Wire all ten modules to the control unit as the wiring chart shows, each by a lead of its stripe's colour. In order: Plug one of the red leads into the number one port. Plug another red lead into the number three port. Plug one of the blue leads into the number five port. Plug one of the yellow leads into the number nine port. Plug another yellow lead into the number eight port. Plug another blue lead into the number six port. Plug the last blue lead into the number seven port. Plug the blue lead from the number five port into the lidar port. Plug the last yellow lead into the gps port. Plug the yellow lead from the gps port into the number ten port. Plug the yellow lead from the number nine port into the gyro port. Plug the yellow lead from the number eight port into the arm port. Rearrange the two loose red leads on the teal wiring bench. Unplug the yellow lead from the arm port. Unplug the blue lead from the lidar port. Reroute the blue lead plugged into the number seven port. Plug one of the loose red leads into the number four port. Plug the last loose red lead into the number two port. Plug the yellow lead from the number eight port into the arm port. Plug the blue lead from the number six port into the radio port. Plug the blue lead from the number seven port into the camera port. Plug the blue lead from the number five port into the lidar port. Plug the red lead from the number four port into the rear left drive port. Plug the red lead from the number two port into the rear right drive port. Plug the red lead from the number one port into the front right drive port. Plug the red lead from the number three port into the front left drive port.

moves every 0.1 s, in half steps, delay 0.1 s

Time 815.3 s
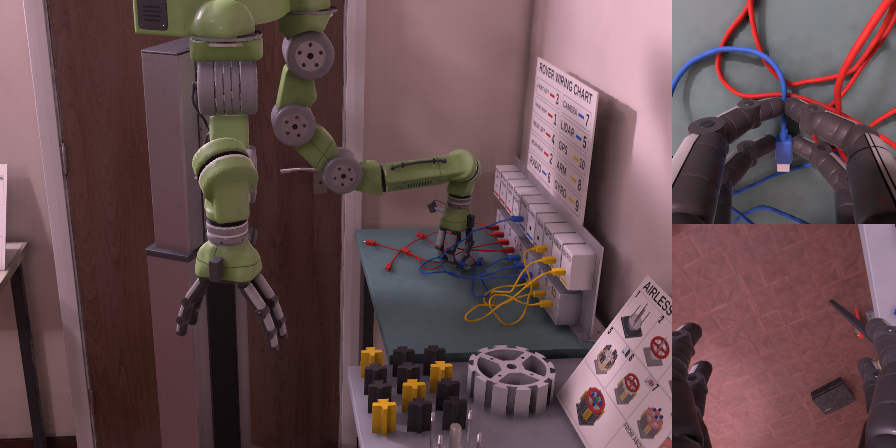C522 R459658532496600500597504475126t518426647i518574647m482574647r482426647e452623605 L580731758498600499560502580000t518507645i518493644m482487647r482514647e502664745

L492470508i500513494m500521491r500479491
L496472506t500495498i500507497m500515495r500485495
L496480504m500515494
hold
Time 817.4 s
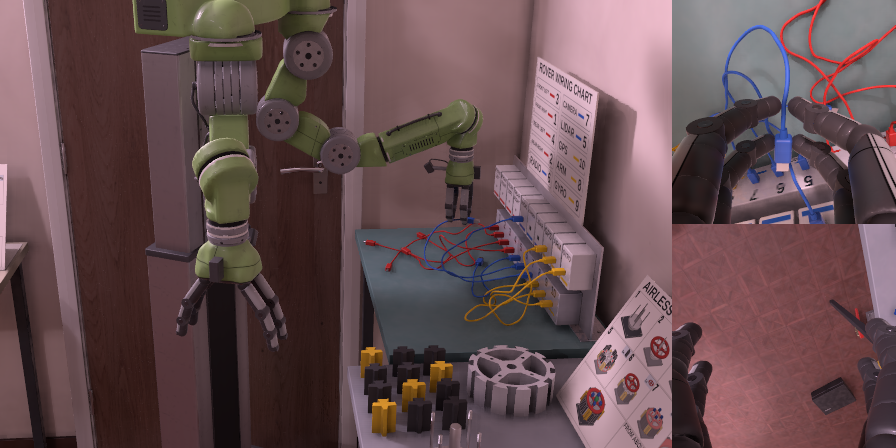C522 R459658532496600500597504475126t518426647i518574647m482574647r482426647e452623605 L581699750504600499517500599004t518510646i518490646m482486648r482514648e502651743

L537492447498466496500m500509497r500491497
L543496449498468496500m500510497
L547500455498472496500r500490496
L547502471498480496500m500511497
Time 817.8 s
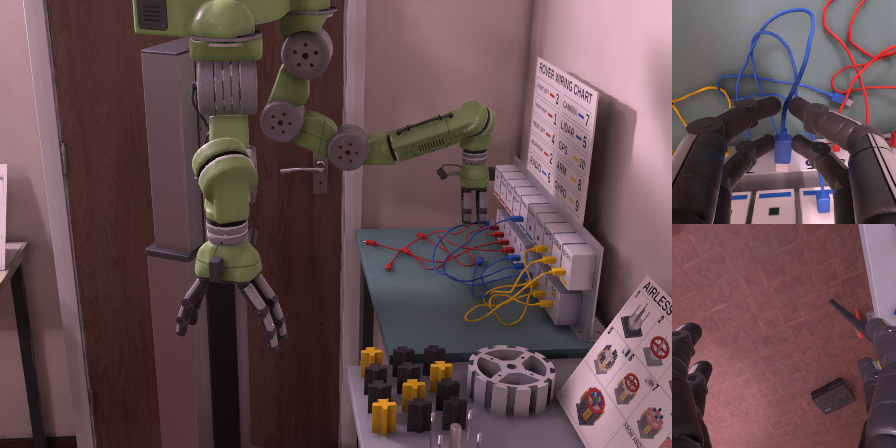C522 R459658532496600500597504475126t518426647i518574647m482574647r482426647e452623605 L589697738507600500488501599005t518510646i518490646m482486647r482514648e510647740

L544504485500488496500r500489496
L536502497m500512496r500488496
L528502501m500513495
L520502506r500487495
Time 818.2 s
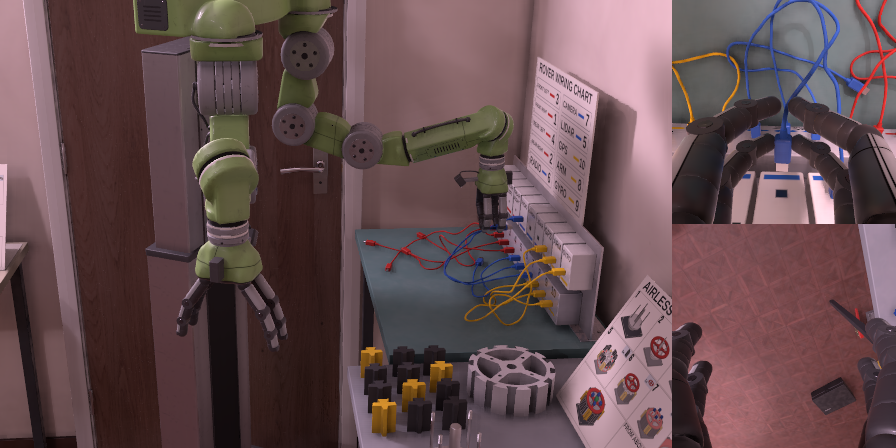C522 R460659532496600500597504475126t518426647i518574647m482574647r482426647e452623605 L598698734508600501481501598005t518510646i518490646m482486648r482513648e518646738

L516502504m500514495
L512500504m500515494r500486494
L508500504
L502500502m500516493r500485494
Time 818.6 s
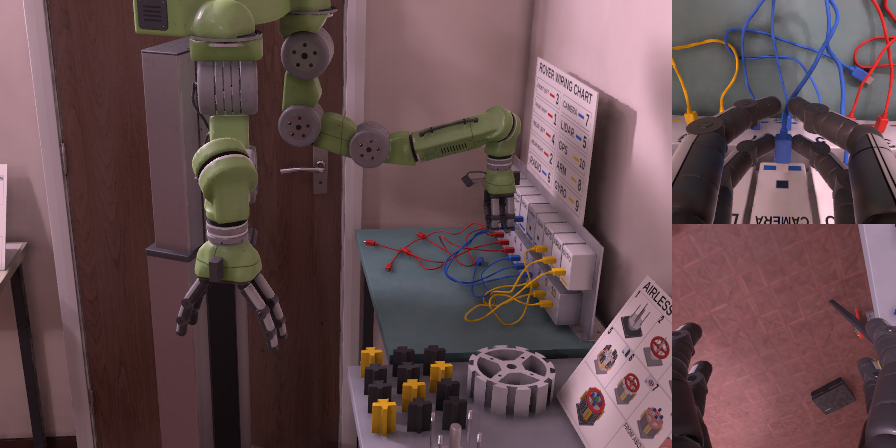C522 R459658532496600500597504475126t518426647i518574647m482574647r482426647e452623605 L601698735509600500481501598005t518510646i518490646m482486648r482513647e520646738

hold
Lm500517493r500484494
Lr500484493
Lm500518492r500483493
hold
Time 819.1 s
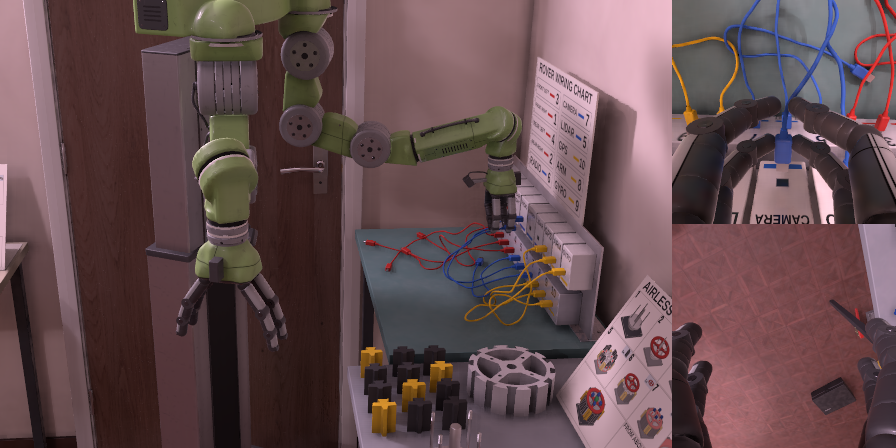C522 R459658532496600500597504475126t518426647i518574647m482574647r482426647e452623605 L602699735509600500481501598005t518510646i518490646m482487648r482513648e520646738

Lm500519491r500482492
L502500502
L504500504498500502500m500520491r500481492
L506498504
L508498504500498502500m500520491r500480491
L512500502500498504500m500521491r500479491
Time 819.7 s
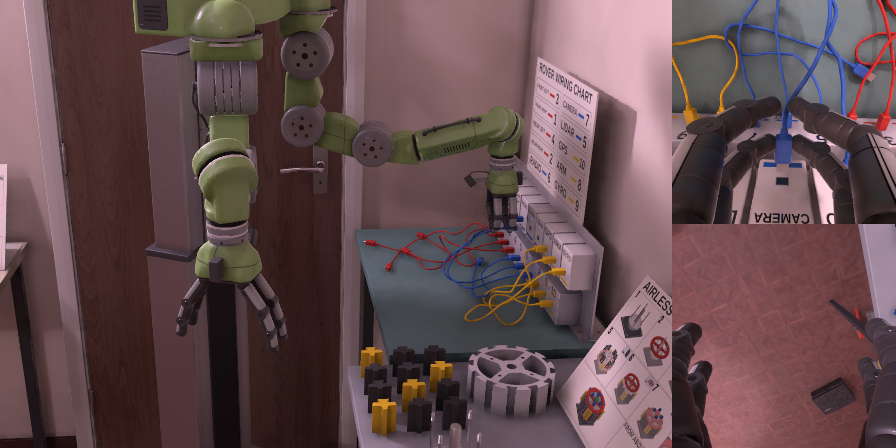C522 R459658532496600500597504475126t518426647i518574647m482574647r482426647e452623605 L603699735508600500481502598005t518510646i518490646m482487647r482513648e522645738

L514500502m500521490
L512500504498498502500m500522490r500478490
L508500504
L504500502
